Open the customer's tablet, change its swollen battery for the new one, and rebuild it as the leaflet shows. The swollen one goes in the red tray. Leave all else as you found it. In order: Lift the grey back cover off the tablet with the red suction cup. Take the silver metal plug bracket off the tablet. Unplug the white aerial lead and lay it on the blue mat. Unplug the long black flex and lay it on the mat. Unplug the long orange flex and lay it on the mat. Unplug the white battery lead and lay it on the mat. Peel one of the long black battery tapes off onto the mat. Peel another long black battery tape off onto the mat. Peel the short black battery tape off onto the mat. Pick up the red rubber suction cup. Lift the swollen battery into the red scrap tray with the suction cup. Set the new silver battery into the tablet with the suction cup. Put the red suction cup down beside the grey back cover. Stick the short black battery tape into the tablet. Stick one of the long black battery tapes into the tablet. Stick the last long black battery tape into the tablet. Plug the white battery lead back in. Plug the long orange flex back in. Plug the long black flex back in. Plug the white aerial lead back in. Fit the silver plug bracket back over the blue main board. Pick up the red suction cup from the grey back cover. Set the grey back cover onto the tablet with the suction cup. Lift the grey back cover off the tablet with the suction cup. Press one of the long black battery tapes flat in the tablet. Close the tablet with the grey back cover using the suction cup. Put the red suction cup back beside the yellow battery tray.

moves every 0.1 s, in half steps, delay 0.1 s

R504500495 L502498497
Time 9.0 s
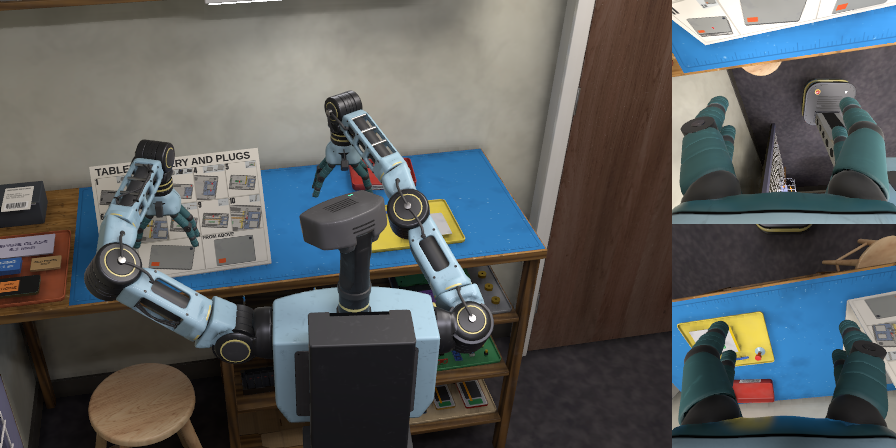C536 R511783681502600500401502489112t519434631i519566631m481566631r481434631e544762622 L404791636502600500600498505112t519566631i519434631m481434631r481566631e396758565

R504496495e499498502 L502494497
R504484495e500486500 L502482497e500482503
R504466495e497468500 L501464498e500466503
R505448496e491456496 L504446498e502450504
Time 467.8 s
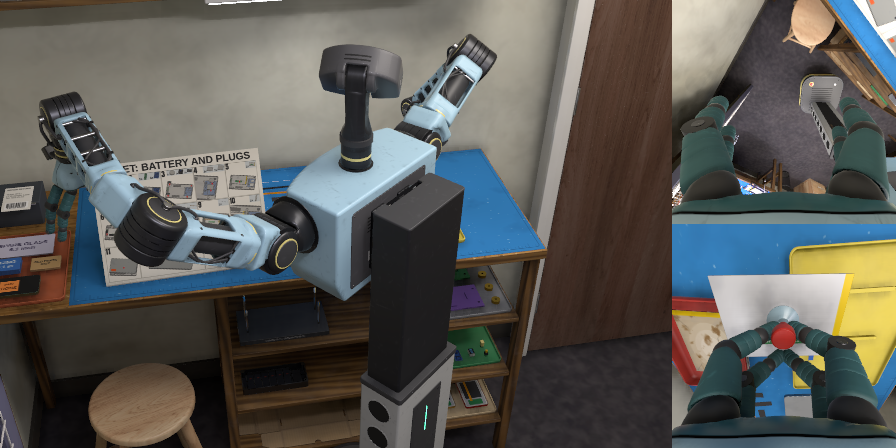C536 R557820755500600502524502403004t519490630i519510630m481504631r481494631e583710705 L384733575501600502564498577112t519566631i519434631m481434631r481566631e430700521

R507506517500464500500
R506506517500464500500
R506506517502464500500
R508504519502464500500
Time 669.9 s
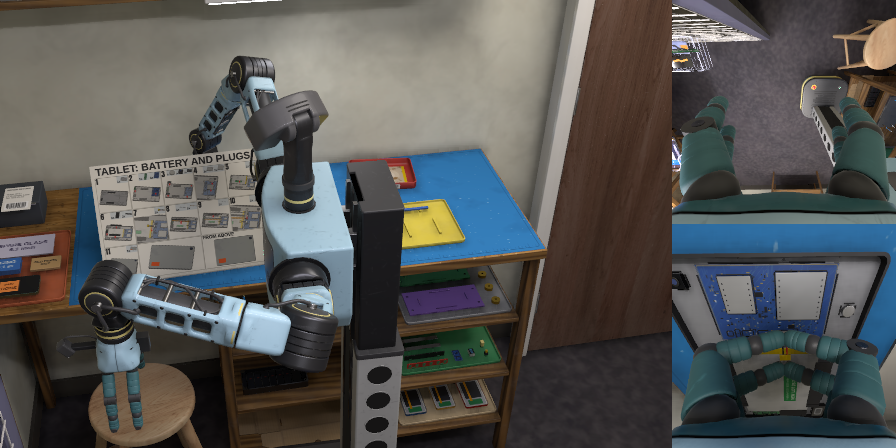C536 R411842750493600500522502403000t519494609i519506609m481506609r481494609e452727718 L421758488500600502484498599112t519566631i519434631m481434631r481566631e492725487

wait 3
R500502500
R500504500
R501504498
R503504500
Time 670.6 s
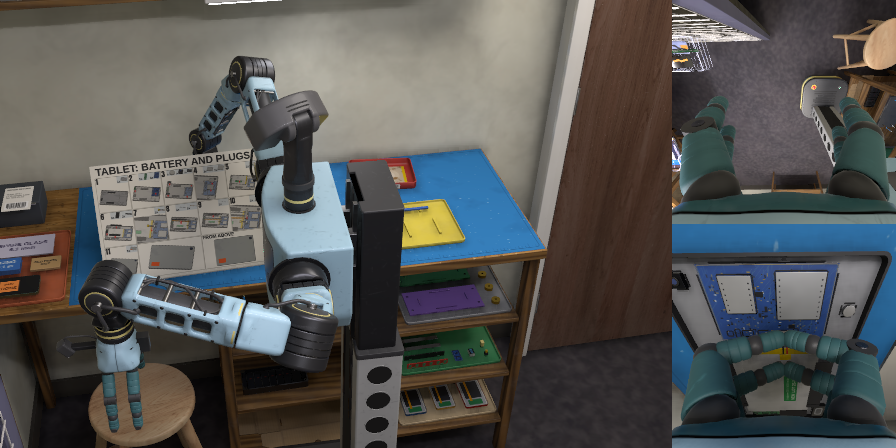C536 R411842750493600500522502403000t519494608i519506608m481506609r481494609e452727718 L421758488499600502484498599112t519566631i519434631m481434631r481566631e492724487

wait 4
R503504500
hold
hold
R508490503498500499500r500503498
R516482505500502497500t500499500i500499500m500499499r500501499
R531478509500502497500t500497501i500502501m500502500r500498500
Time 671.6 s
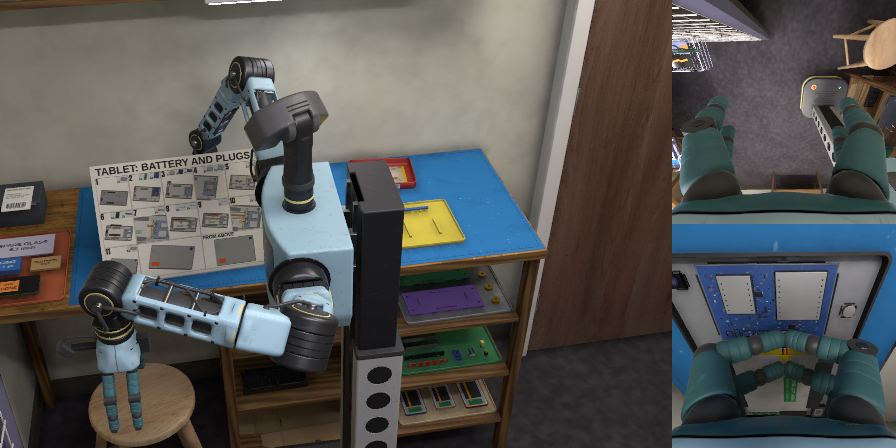C536 R411841750493600500522502403000t519494608i519506609m481506609r481494609e452727718 L421758488500600502484498599112t519566631i519434631m481434631r481566631e492725487

R546480513500502497500t500496500i500503500m500504500r500497500
R558484517i500503500
R565488517500502497500t500499500r500498500
R568490520
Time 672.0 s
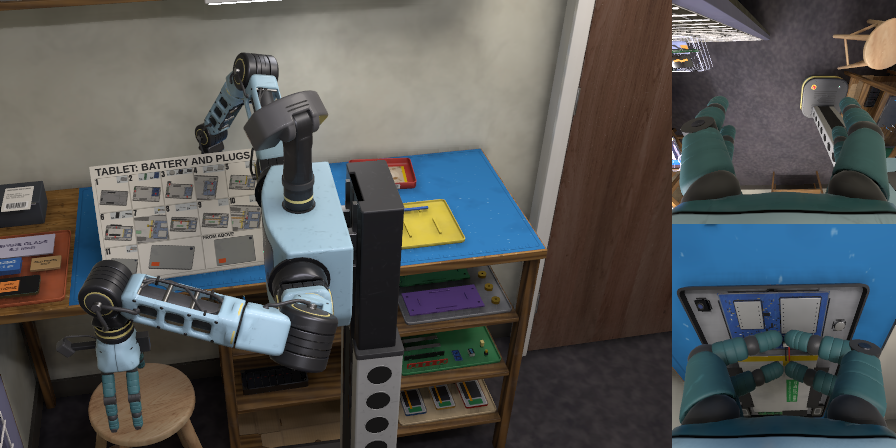C536 R418838752495600500521501402003t519490609i519509609m481509609r481491609e457724717 L421758488500600502484498599112t519566631i519434631m481434631r481566631e492725487

R571492519501502496500
R570492521
R571494522
R571496522500502497500
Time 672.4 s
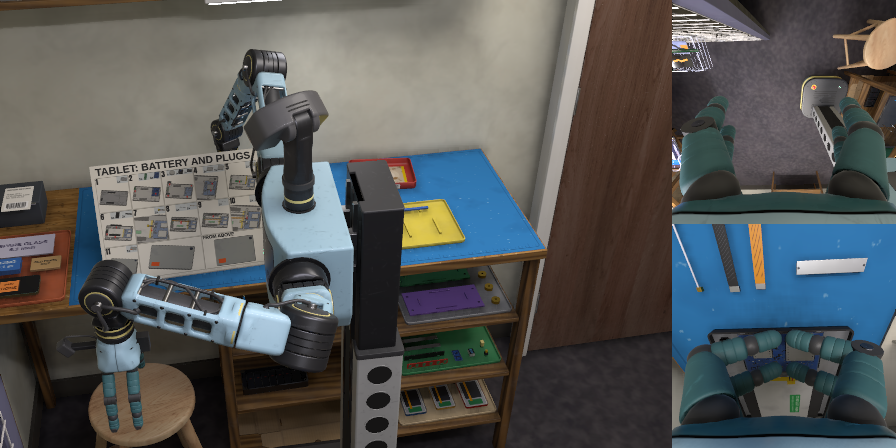C536 R431837756496600500520501402003t519490609i519510609m481510609r481490609e462722717 L421758488500600502484498599112t519566631i519434631m481434631r481566631e492724487

R573498520
R573502520
R573504520501500498500
R570506521502500497500
